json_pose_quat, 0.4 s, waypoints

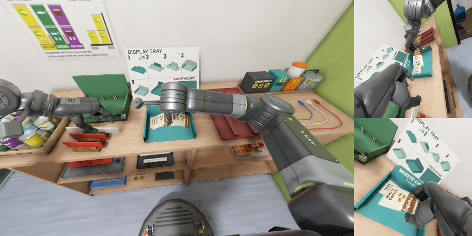R 462 -6 111, 4 -1 -100, 100 -2 4, 42, tips 15 18 124, 21 75 126, 4 74 125, -13 70 122, -28 71 109. L 390 231 167, 8 -13 -99, -49 86 -16, 29, tips 15 -16 124, 15 -77 125, 7 -44 74, -10 -41 66, -22 -39 60. Base. Head -5 44. Camera 108 -5 496, 67 -6 -74, -9 -100 1
{"right": {"position": [0.462, -0.006, 0.111], "rotation": [0.018, 0.712, 0.702, 0.012], "gripper": 0.042, "thumb": [0.015, 0.018, 0.124], "index": [0.021, 0.075, 0.126], "middle": [0.004, 0.074, 0.125], "ring": [-0.013, 0.070, 0.122], "little": [-0.028, 0.071, 0.109]}, "left": {"position": [0.390, 0.231, 0.167], "rotation": [0.021, -0.258, 0.963, -0.075], "gripper": 0.029, "thumb": [0.015, -0.016, 0.124], "index": [0.015, -0.077, 0.125], "middle": [0.007, -0.044, 0.074], "ring": [-0.010, -0.041, 0.066], "little": [-0.022, -0.039, 0.060]}, "base": [0.000, 0.000, 0.000], "head": [-0.086, 0.767]}

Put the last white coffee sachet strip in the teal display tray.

{"right": {"position": [0.460, 0.007, 0.090], "rotation": [0.017, 0.712, 0.702, 0.012], "gripper": 0.041, "thumb": [0.015, 0.019, 0.124], "middle": [0.004, 0.075, 0.125], "ring": [-0.013, 0.070, 0.121]}, "left": {"position": [0.390, 0.230, 0.167], "rotation": [0.023, -0.255, 0.964, -0.076], "ring": [-0.010, -0.041, 0.065], "little": [-0.021, -0.039, 0.060]}}
